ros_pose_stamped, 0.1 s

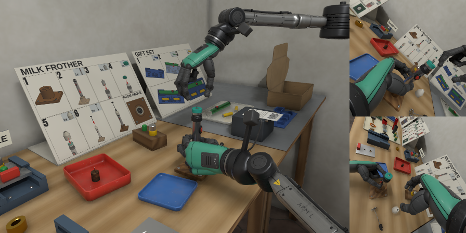R 575 -42 189, 0 1 -100, 58 82 1, 44, tips 15 17 124, 24 76 126, 7 76 125, -10 41 66, -21 39 59. L 528 37 90, 63 -76 -17, -77 -64 0, 17, tips 14 -29 124, 24 -61 126, 6 -61 125, -10 -43 56, -22 -41 51. Base. Camera 196 570 383, 56 -75 -34, -81 -59 -2
right_pose: {position: {x: 0.5749, y: -0.0421, z: 0.1895}, orientation: {x: -0.302, y: -0.953, z: -0.003, w: 0.000}}
right_gripper: {position: 0.0441}
right_thumb: {thumb_x: 0.0149, thumb_y: 0.0170, thumb_z: 0.1245}
right_index: {index_x: 0.0238, index_y: 0.0761, index_z: 0.1258}
right_middle: {middle_x: 0.0069, middle_y: 0.0762, middle_z: 0.1250}
right_ring: {ring_x: -0.0099, ring_y: 0.0405, ring_z: 0.0659}
right_little: {little_x: -0.0213, little_y: 0.0387, little_z: 0.0594}
left_pose: {position: {x: 0.5283, y: 0.0374, z: 0.0896}, orientation: {x: 0.694, y: -0.325, z: 0.582, w: 0.272}}
left_gripper: {position: 0.0170}
left_thumb: {thumb_x: 0.0143, thumb_y: -0.0289, thumb_z: 0.1242}
left_index: {index_x: 0.0240, index_y: -0.0606, index_z: 0.1258}
left_middle: {middle_x: 0.0056, middle_y: -0.0611, middle_z: 0.1250}
left_ring: {ring_x: -0.0103, ring_y: -0.0432, ring_z: 0.0557}
left_little: {little_x: -0.0219, little_y: -0.0414, little_z: 0.0507}
base: {forward: 0.0000, left: 0.0000, turn_left: 0.000}

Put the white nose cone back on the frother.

right_pose: {position: {x: 0.5852, y: -0.0587, z: 0.1701}, orientation: {x: -0.303, y: -0.953, z: -0.003, w: 0.000}}
right_gripper: {position: 0.0437}
right_thumb: {thumb_x: 0.0153, thumb_y: 0.0167, thumb_z: 0.1245}
right_index: {index_x: 0.0237, index_y: 0.0762, index_z: 0.1258}
right_middle: {middle_x: 0.0069, middle_y: 0.0762, middle_z: 0.1249}
right_ring: {ring_x: -0.0099, ring_y: 0.0405, ring_z: 0.0654}
right_little: {little_x: -0.0213, little_y: 0.0386, little_z: 0.0593}
left_pose: {position: {x: 0.5283, y: 0.0373, z: 0.0892}, orientation: {x: 0.694, y: -0.324, z: 0.582, w: 0.272}}
left_gripper: {position: 0.0015}
left_thumb: {thumb_x: 0.0172, thumb_y: -0.0479, thumb_z: 0.1183}
left_index: {index_x: 0.0217, index_y: -0.0486, index_z: 0.1218}
left_middle: {middle_x: 0.0054, middle_y: -0.0532, middle_z: 0.1220}
left_ring: {ring_x: -0.0107, ring_y: -0.0426, ring_z: 0.0561}
left_little: {little_x: -0.0211, little_y: -0.0406, little_z: 0.0512}
